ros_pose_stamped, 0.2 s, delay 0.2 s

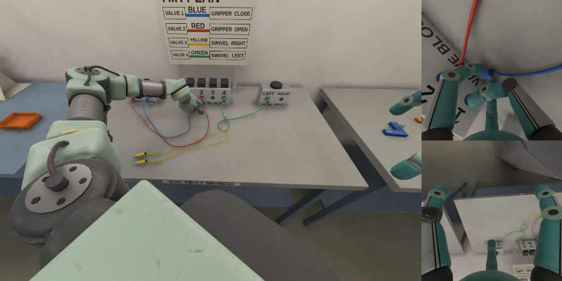R 363 -120 385, 0 0 -100, 0 100 0, 142, tips 0 -82 147, 71 41 147, -71 41 147. L 573 529 13, 52 23 -83, -75 -35 -56, 33, tips 0 -28 103, 18 -13 146, -20 -11 147. Base. Head 36 49. Camera 87 48 541, 52 39 -76, 59 -80 0
right_pose: {position: {x: 0.3633, y: -0.1204, z: 0.3849}, orientation: {x: -0.001, y: -1.000, z: 0.000, w: 0.001}}
right_gripper: {position: 0.1421}
right_thumb: {thumb_x: 0.0000, thumb_y: -0.0818, thumb_z: 0.1467}
right_index: {index_x: 0.0707, index_y: 0.0408, index_z: 0.1467}
right_middle: {middle_x: -0.0707, middle_y: 0.0408, middle_z: 0.1467}
left_pose: {position: {x: 0.5730, y: 0.5285, z: 0.0127}, orientation: {x: -0.804, y: 0.516, z: -0.164, w: 0.245}}
left_gripper: {position: 0.0327}
left_thumb: {thumb_x: 0.0000, thumb_y: -0.0281, thumb_z: 0.1027}
left_index: {index_x: 0.0183, index_y: -0.0125, index_z: 0.1463}
left_middle: {middle_x: -0.0197, middle_y: -0.0114, middle_z: 0.1467}
base: {forward: 0.0000, left: 0.0000, turn_left: 0.000}
head: {pan: 0.637, tilt: 0.860}

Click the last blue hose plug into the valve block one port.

right_pose: {position: {x: 0.3634, y: -0.1203, z: 0.3850}, orientation: {x: -0.001, y: -1.000, z: 0.000, w: 0.001}}
right_index: {index_x: 0.0707, index_y: 0.0407, index_z: 0.1468}
right_middle: {middle_x: -0.0707, middle_y: 0.0407, middle_z: 0.1468}
left_pose: {position: {x: 0.5736, y: 0.5282, z: 0.0110}, orientation: {x: -0.805, y: 0.516, z: -0.159, w: 0.246}}
left_gripper: {position: 0.0079}
left_thumb: {thumb_x: 0.0000, thumb_y: -0.0281, thumb_z: 0.1026}
left_index: {index_x: 0.0019, index_y: -0.0011, index_z: 0.1377}
left_middle: {middle_x: -0.0027, middle_y: -0.0019, middle_z: 0.1381}
base: {forward: 0.0000, left: 0.0001, turn_left: 0.000}
